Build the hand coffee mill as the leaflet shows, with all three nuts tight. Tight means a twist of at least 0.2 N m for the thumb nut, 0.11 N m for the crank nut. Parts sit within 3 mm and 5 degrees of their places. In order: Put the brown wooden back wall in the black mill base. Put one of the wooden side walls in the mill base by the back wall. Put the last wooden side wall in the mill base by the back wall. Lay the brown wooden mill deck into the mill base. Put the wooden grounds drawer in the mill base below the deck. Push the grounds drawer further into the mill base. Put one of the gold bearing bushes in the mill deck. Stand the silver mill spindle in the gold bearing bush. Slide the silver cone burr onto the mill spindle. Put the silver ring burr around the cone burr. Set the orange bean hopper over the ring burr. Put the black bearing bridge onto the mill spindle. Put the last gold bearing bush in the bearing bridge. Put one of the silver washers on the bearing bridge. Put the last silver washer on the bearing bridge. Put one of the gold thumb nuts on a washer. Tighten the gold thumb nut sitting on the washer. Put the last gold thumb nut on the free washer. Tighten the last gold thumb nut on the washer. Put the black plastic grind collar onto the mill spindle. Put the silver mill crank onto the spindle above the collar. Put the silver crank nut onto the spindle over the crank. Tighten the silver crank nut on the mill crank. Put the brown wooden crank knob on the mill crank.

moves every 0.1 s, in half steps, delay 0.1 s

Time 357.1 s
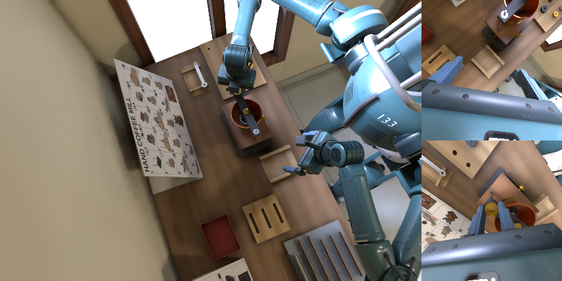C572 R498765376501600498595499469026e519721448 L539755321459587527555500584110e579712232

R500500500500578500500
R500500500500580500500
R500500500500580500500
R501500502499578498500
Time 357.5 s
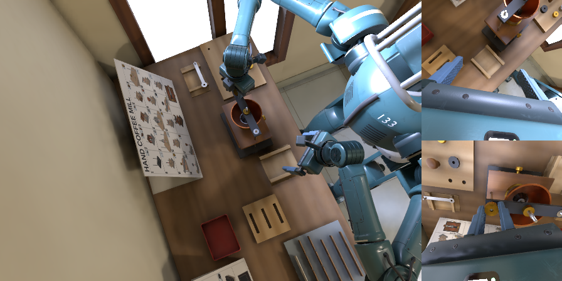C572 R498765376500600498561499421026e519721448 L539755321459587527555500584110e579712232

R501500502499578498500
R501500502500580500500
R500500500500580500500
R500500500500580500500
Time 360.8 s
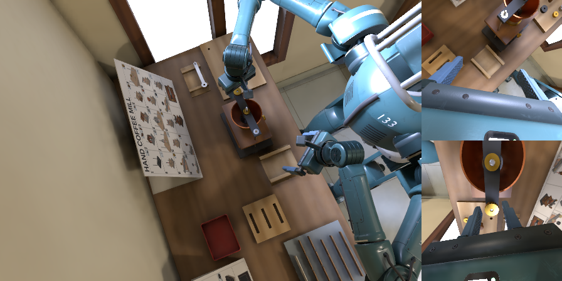C572 R498765376498600499422498437041e519722448 L539755321459587527555500584110e579712232

R501500497500440500500
R500500500500440500500
R501500502500438500500
R501500502500438500500
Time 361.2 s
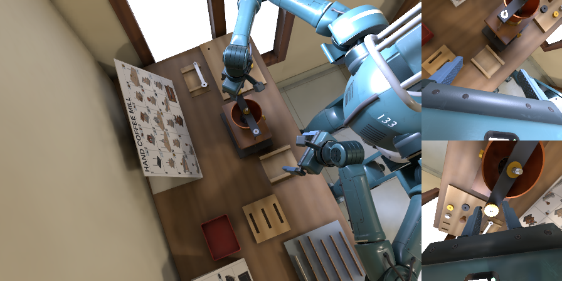C572 R498765376499600499459498409041e519723448 L539755321459587527555500584110e579712232

R500500500500440500500
R500500500500440500500
R500500500500438500500
R499500498498438501500
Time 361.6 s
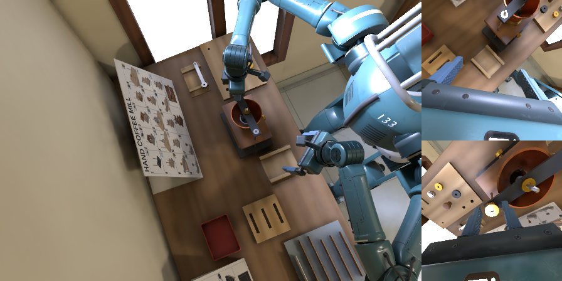C572 R498765376500600498504498400041e519723448 L539755321459587527555500584110e579712232

R499500498498440501500
R500500500500440500500
R500500500501438502500
R500500500500438500500
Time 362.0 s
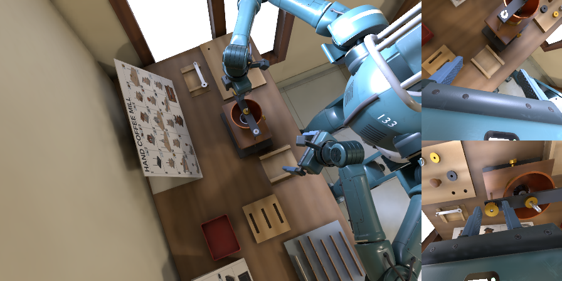C572 R498765376500600498549498413041e518724448 L539755321459587527555500584110e579712232

R500500500500440500500
R500500500500440500500
R500500500500438500500
R500500500500438500500
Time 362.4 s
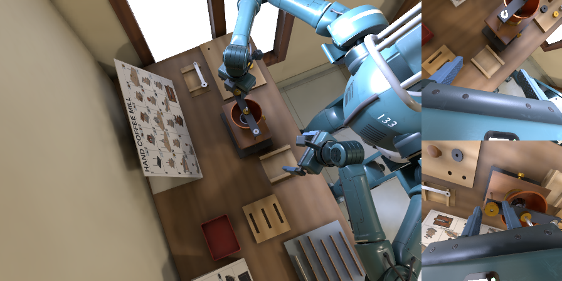C572 R498765376501600498583498444041e518724447 L539755321459587527555500584110e579712232

R500500500500438500500
R500500500500438500500
R500500500500440500500
R500500500500440500500
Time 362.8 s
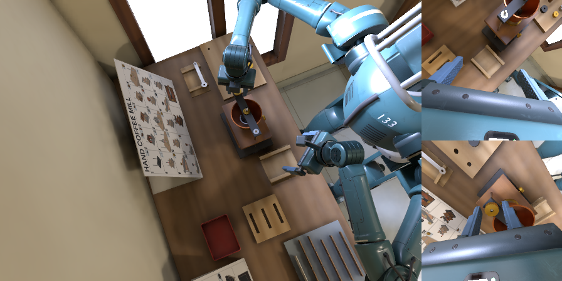C572 R498765376502600499599498487041e518725447 L539755321459587527555500584110e579712232

R500500500500438500500
R500500500500438500500
R500500500500454500500
R500500500500478500500
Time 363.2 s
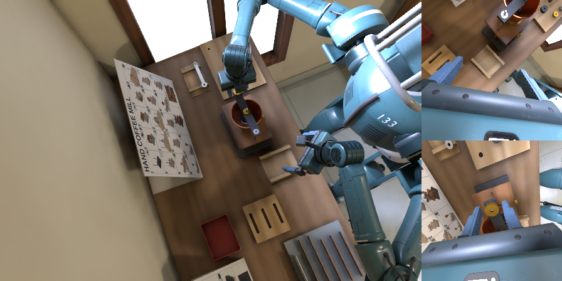C572 R499765376502600500595498532041e518726447 L539755321459587527555500584110e579712232

hold
hold
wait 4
R502500499500500500497
hold
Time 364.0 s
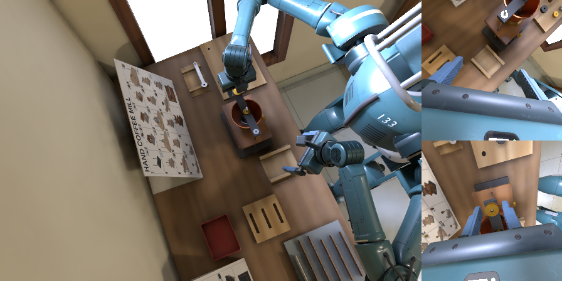C572 R499765376502600500593498536041e518726447 L539755321459587527555500584110e579712232

R500500500500500500497
hold
R500500500500500500497
hold
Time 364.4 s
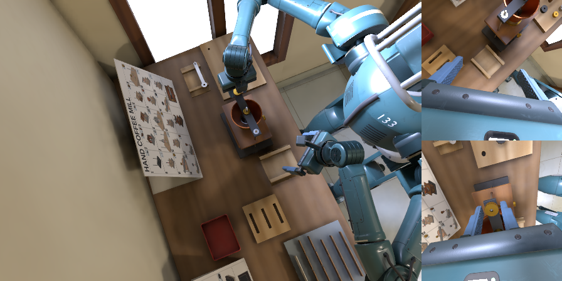C572 R499765376502600500593498537035e518726447 L539755321459587527555500584110e579712232

R500500500500500500497
hold
R500500500500500500497
hold
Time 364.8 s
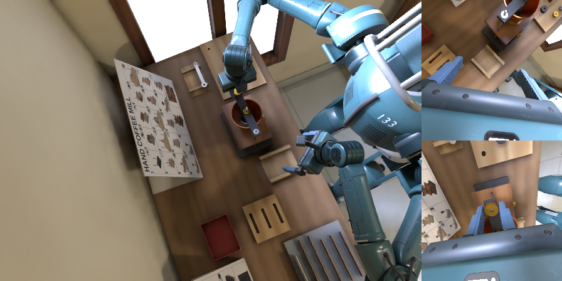C572 R499765376502600500593498537029e518726447 L539755321459587527555500584110e579712232

R501500502500500500497
hold
R500500500500500500497
hold
hold
R500500500500500500497
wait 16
R500500500500518500500
R500500500500550500500
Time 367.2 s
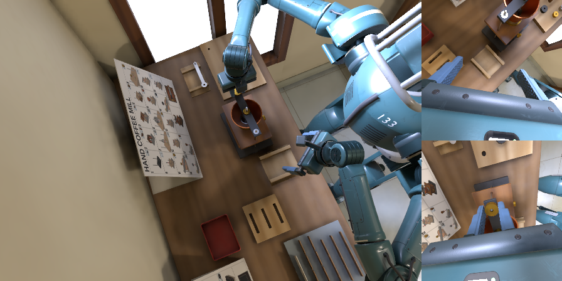C572 R499765376502600500593498537026e518726447 L539755321459587527555500584110e579712232

R500500500500572500500
R500500500500578500500
R500500500500578500500
R500500500500578500500
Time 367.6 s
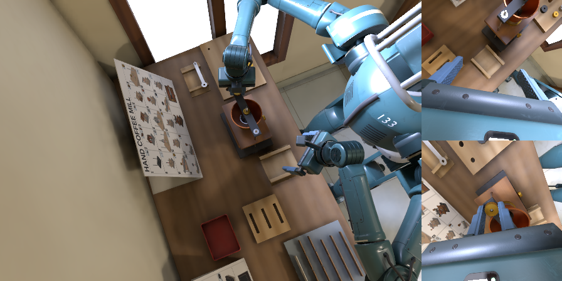C572 R499765376502600499600498491026e518726447 L539755321459587527555500584110e579712232

R500500500500578500500
R501500502500580500500
R501500502500580500500
R501500502500578500500
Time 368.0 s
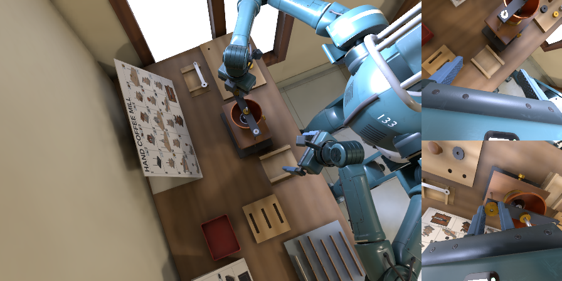C572 R498765376501600498577498436026e518726447 L539756321459587527555500584110e579712232

R500500500500578500500
R500500500500580500500
R500500500499580498500
R500500500499578498500
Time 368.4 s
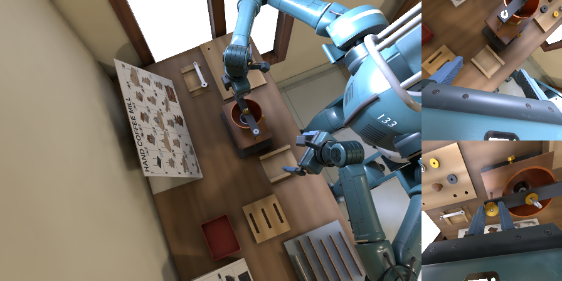C572 R498765376499600498528498404026e518726447 L539755321459587527555500584110e579712232

R500500500500580500500
R500500500500580500500
R500500500500578500500
R500500500500578500500
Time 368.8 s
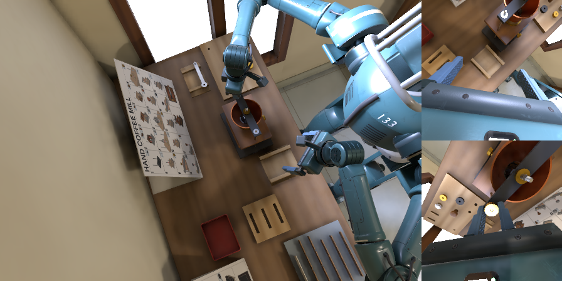C572 R498765376499600498468498405026e518727447 L539755321459587527555500584110e579712232

R500500500500578500500
R500500500500580500500
R500500500500580500500
R500500500500560500500
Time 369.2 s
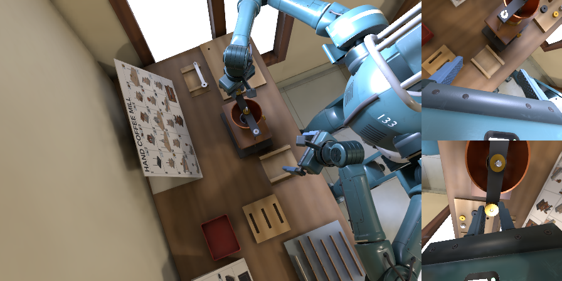C572 R498765376498600499421498439026e518727447 L539755321459587527555500584110e579712232

R500500500500528500500
R500500500500508500500
hold
hold
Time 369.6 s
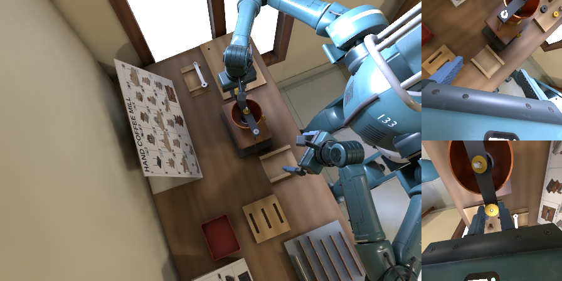C572 R498765376498600500407498463026e518727447 L539755321459587527555500584110e579712232

R500500500500500500515
hold
hold
hold
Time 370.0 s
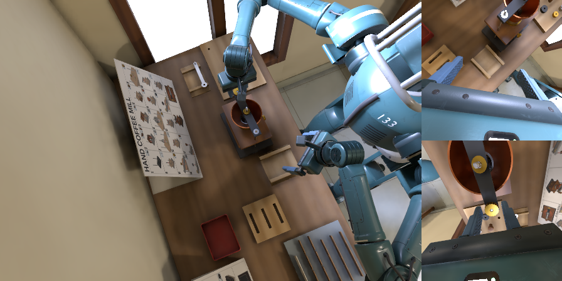C572 R498765376498600500407498464041e518727447 L539755321459587527555500584110e579712232

hold
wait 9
R500500500500486500500
R500500500500462500500
R500500500500444500500
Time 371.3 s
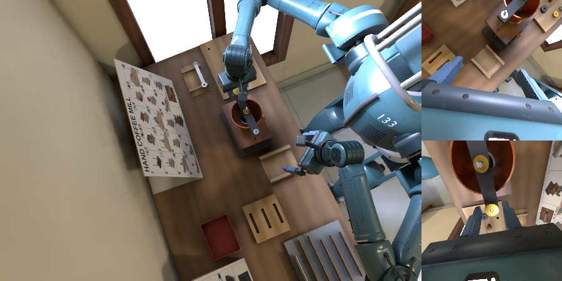C572 R498765376498600500410498456041e518727447 L539755321459587527555500584110e579712232

R500500500500438500500
R500500500500438500500
R500500500500440500500
R499500498500440500500
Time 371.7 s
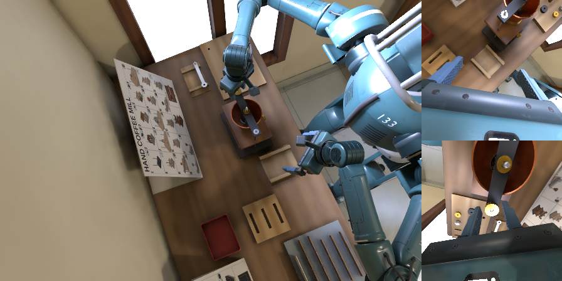C572 R498765376498600499439498421041e518728447 L539755321459587527555500584110e579712232

R501500497500438500500
R502500499500438500500
R500500500500440500500
R500500500500440500500
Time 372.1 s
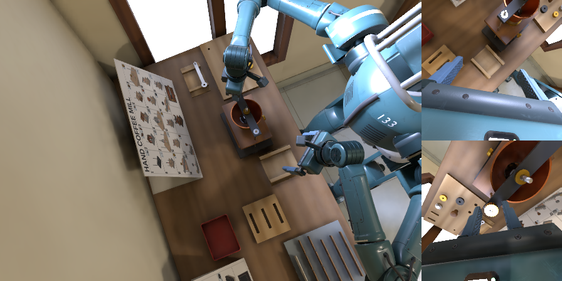C572 R498765376499600498481498402041e518728447 L539755321459587527555500584110e579712232

R500500500500438500500
R500500500500438500500
R498500501500440500500
R498500501498440501500
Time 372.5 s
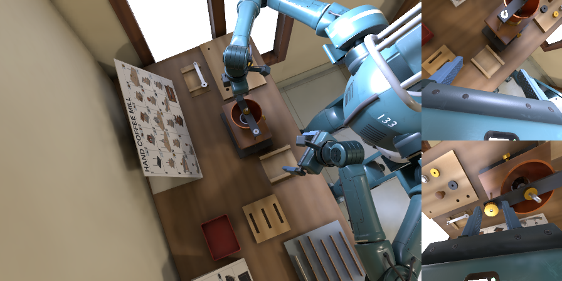C572 R498765376500600498527498404041e518729446 L539755321459587527555500584110e579712232

R500500500498438501500
R503500501500438500500
R502500499500438500500
R500500500500438500500
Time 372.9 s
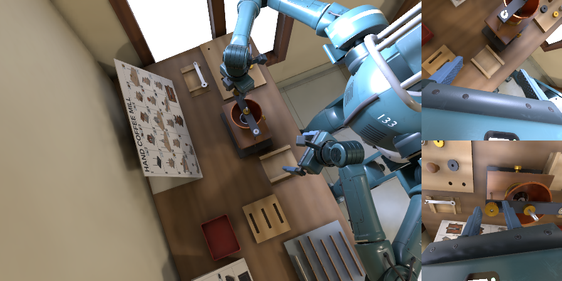C572 R498765376501600498567498426041e518729447 L539755321459587527555500584110e579712232

R500500500500440500500
R500500500500440500500
R500500500500440500500
R498500501500438500500
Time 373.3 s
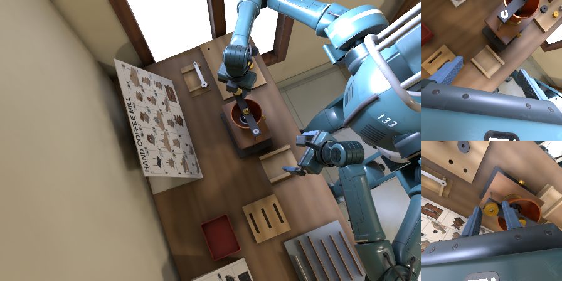C572 R499765376502600498593498464041e518729447 L539755321459587527555500584110e579712232

R500500500500438500500
R500500500500440500500
R501500502500440500500
R500500500500438500500
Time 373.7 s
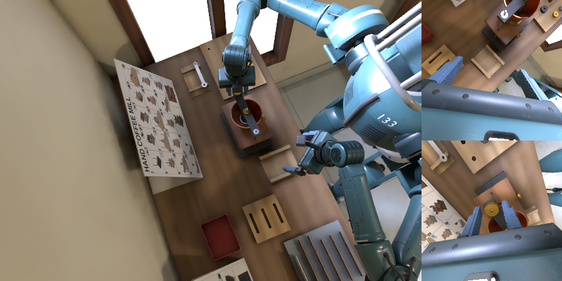C572 R499765376502600499599498510041e518730446 L539755321459587527555500584110e579712232

R500500500500452500500
R500500500500478500500
hold
hold
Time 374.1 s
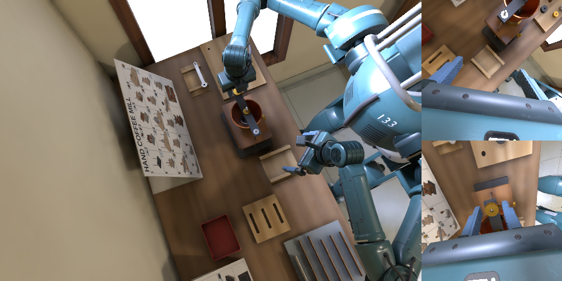C572 R499765376502600500593498537041e518730446 L539755321459587527555500584110e579712232

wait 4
R500500500500500500497
hold
R500500500500500500497
hold
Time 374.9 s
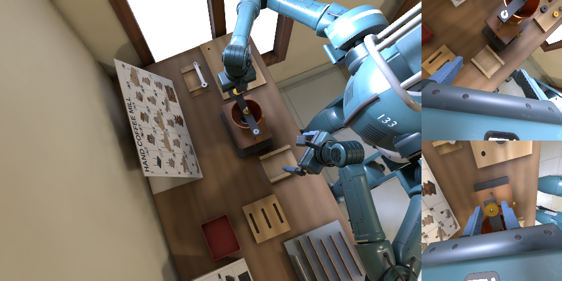C572 R499765376502600500593498537038e518730446 L539755321459587527555500584110e579712232

R500500500500500500497
hold
R500500500500500500497
hold
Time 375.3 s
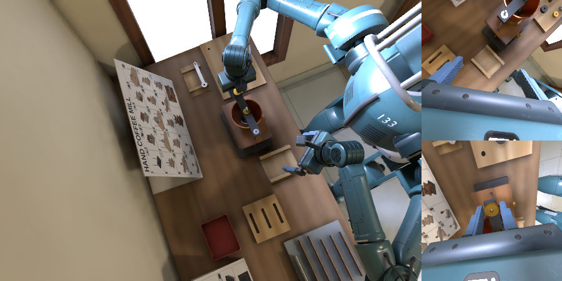C572 R499765376502600500593498537032e518730446 L539755321459587527555500584110e579712232

R500500500500500500497
hold
R500500500500500500497
hold
R500500500500500500497
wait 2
R500500500500500500497
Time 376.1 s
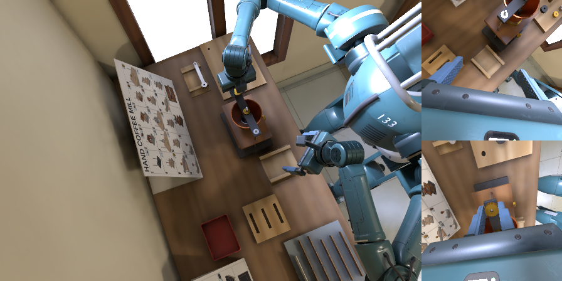C572 R499765376502600500593498537026e518730446 L539755321459587527555500584110e579712232

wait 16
R500500500500518500500
R500500500500550500500
R500500500500572500500
R500500500500578500500
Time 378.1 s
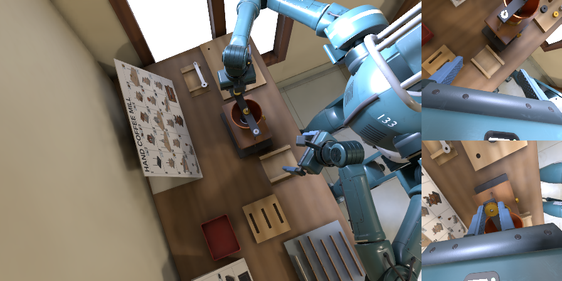C572 R499765376502600499599498513026e518730446 L539755321459587527555500584110e579712232

R500500500500578500500
R500500500500580500500
R500500500500580500500
R500500500500580500500
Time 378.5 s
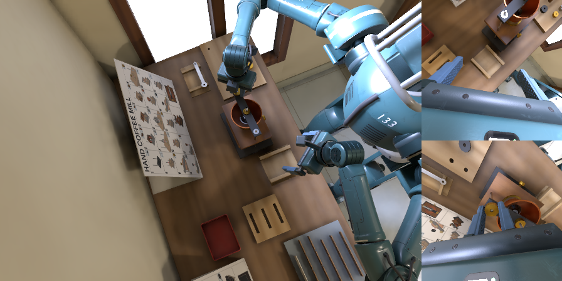C572 R498765376501600498589498455026e518730446 L539755321459587527555500584110e579712232

R500500500500578500500
R500500500500578500500
R500500500500580500500
R500500500500580500500
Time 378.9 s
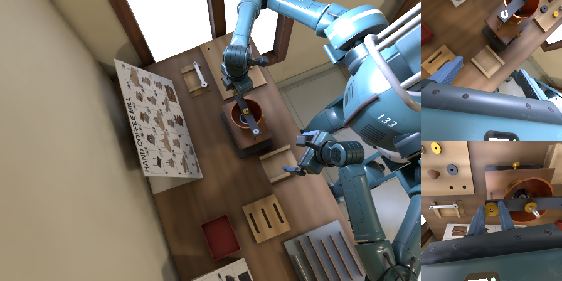C572 R498765376500600498548498412026e518731446 L539755321459587527555500584110e579712232

R500500500500578500500
R500500500500578500500
R500500500500580500500
R500500500500580500500
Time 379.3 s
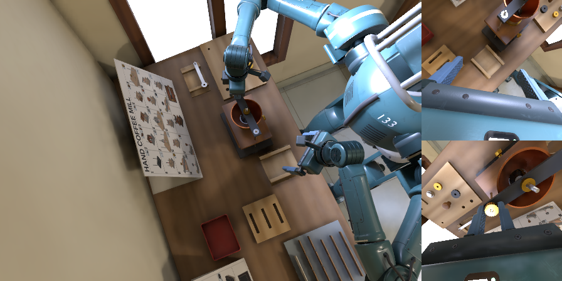C572 R498765376499600498491498400026e518731446 L539755321459587527555500584110e579712232

R500500500500578500500
R500500500500578500500
R500500500499580498500
R500500500499580498500
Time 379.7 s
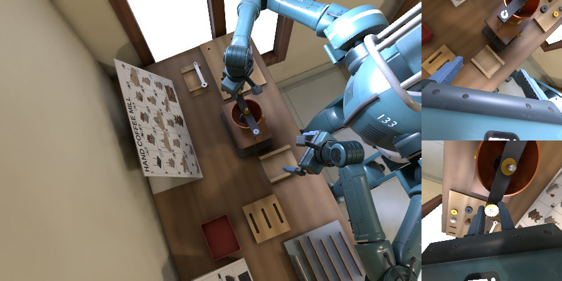C572 R498765376498600499436498423026e518731446 L539755321459587527555500584110e579712232

R500500500500580500500
R500500500500560500500
R500500500500528500500
R500500500500508500500
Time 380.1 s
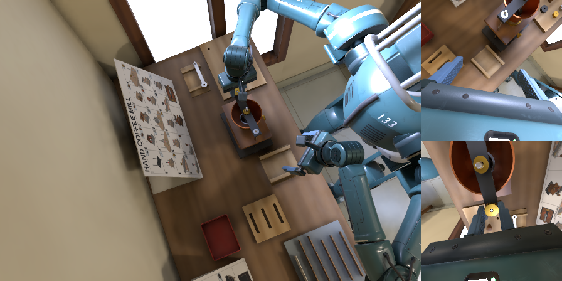C572 R498765376498600500407498462026e518732446 L539755321459587527555500584110e579712232

hold
hold
R500500500500500500515
hold
hold
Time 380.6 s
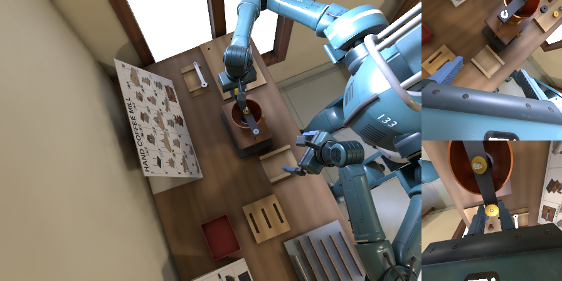C572 R498765376498600500407498464029e518732446 L539755321459587527555500584110e579712232

hold
hold
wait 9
R500500500500486500500
R500500500500462500500
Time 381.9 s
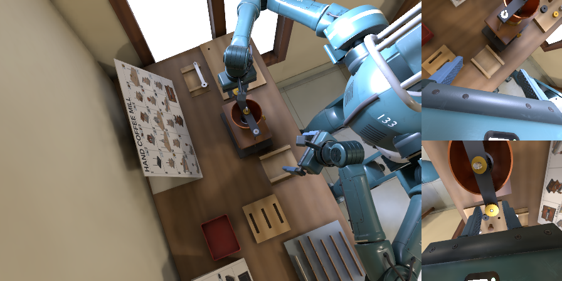C572 R498765376498600500407498464041e518732446 L539755321459587527555500584110e579712232

R500500500500444500500
R500500500500438500500
R500500500500438500500
R500500500500440500500
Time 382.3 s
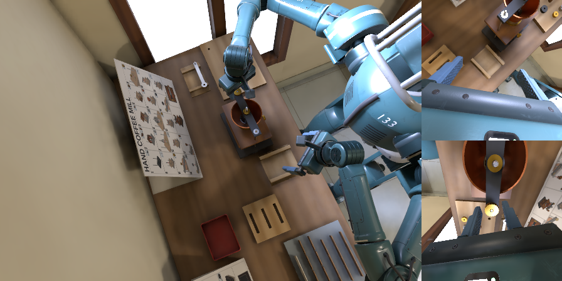C572 R498765376498600499426498433041e518732446 L539755321459587527555500584110e579712232

R500500500500440500500
R500500500500438500500
R500500500500438500500
R500500500500440500500
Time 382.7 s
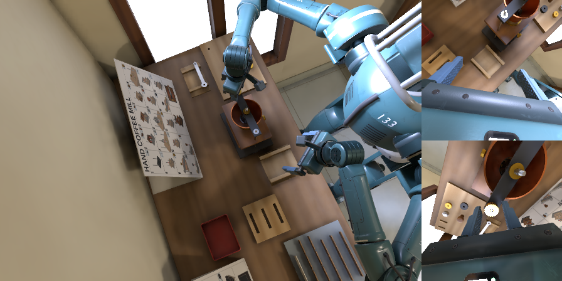C572 R498766376499600498464498407041e518732446 L539755321459587527555500584110e579712232

R500500500500440500500
R500500500500438500500
R499500498498438501500
R499500498498438501500
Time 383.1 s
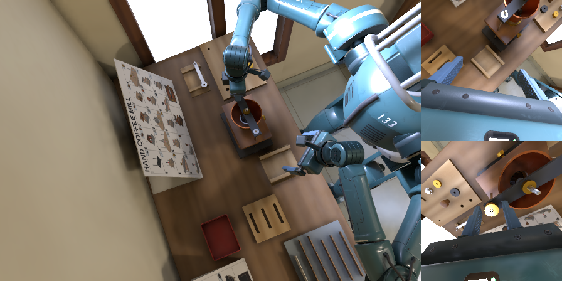C572 R498766376500600498510498400041e518732446 L539755321459587527555500584110e579712232

R500500500500440500500
R501500502500440500500
R500500500500440500500
R500500500500438500500
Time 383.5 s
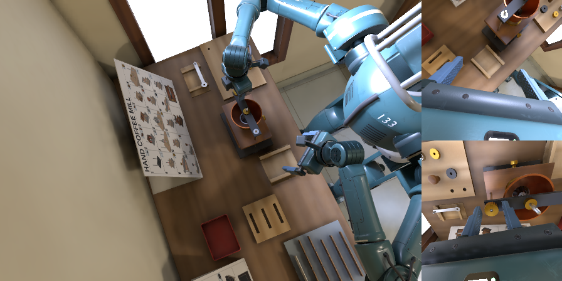C572 R498766376501600497553497415041e518733446 L539755321459587527555500584110e579712232

R500500500500438500500
R500500500500438500500
R500500500500440500500
R501500502500440500500
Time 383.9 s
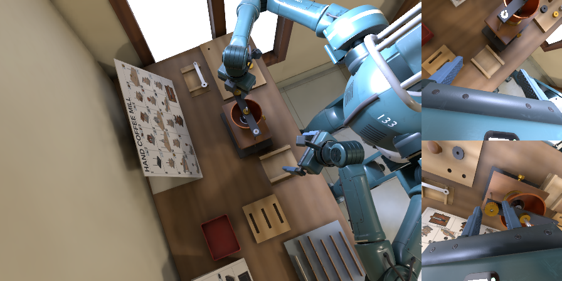C572 R498765376502600498586498448041e518733445 L539755321459587527555500584110e579712232

R501500502500438500500
R500500500500438500500
R500500500500440500500
R500500500500440500500
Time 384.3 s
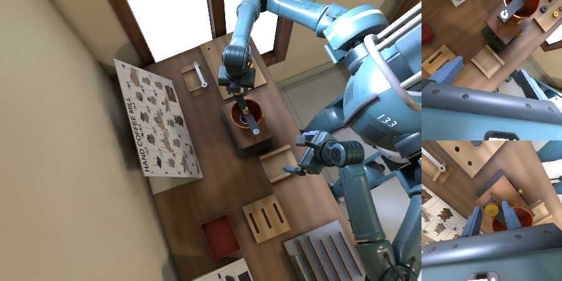C572 R499765376502600499600498492041e518733445 L539755321459587527555500584110e579712232

R500500500498438501500
R500500500498452501500
R501500502500478500500
hold
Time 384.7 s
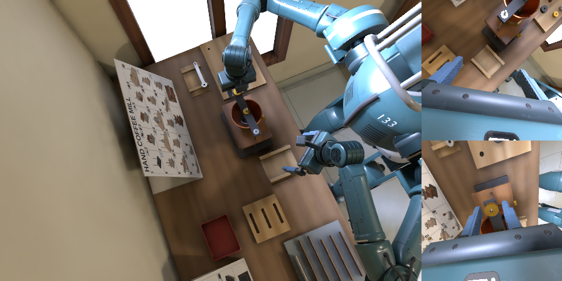C572 R499766376502600499594498534041e518733445 L539755321459587527555500584110e579712232

R500500500
hold
R499500498
hold
hold
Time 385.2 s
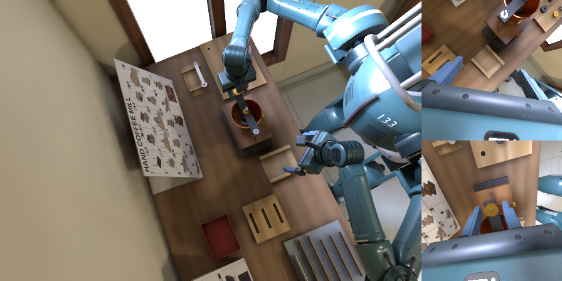C572 R499766376502600500593498536041e518733445 L539755321459587527555500584110e579712232

hold
R500500500500500500497
hold
R500500500500500500497
hold
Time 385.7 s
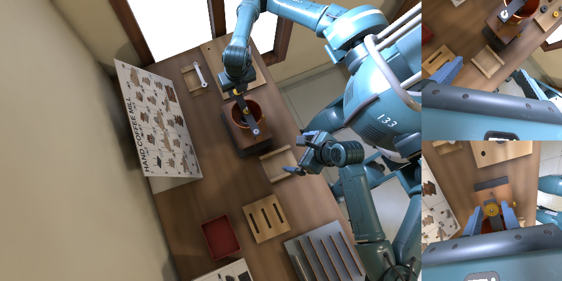C572 R499766376502600500593498536038e518733445 L539755321459587527555500584110e579712232

R500500500500500500497
hold
R500500500500500500497
hold
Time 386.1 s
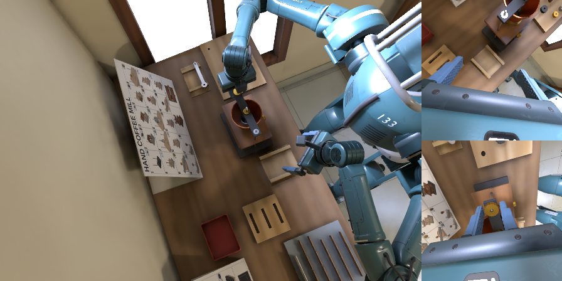C572 R499766376502600500593498536033e518733445 L539755321459587527555500584110e579712232

R500500500500500500497
hold
R500500500500500500497
hold
R500500500500500500497
hold
R500500500500500500497
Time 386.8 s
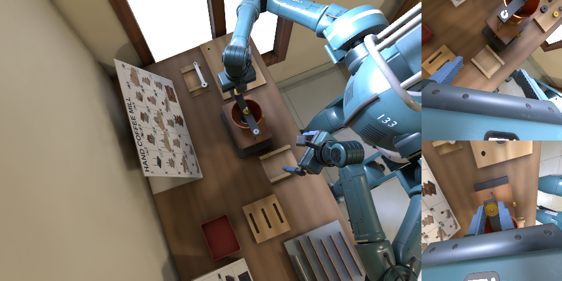C572 R499766376502600500593498536026e518733445 L539755321459587527555500584110e579712232

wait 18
R500500500500504500500
R500500500500506500500
R500500500500504500500
hold
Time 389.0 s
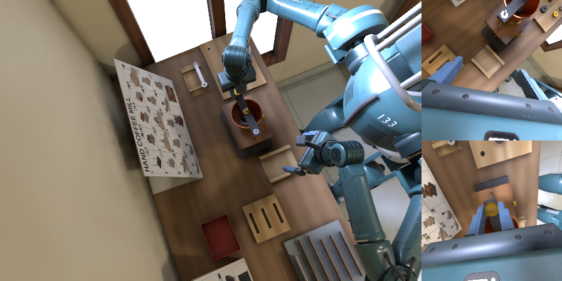C572 R499766376502600500594498534026e518733445 L539755321459587527555500584110e579712232

hold
R500500500500500500515
hold
hold
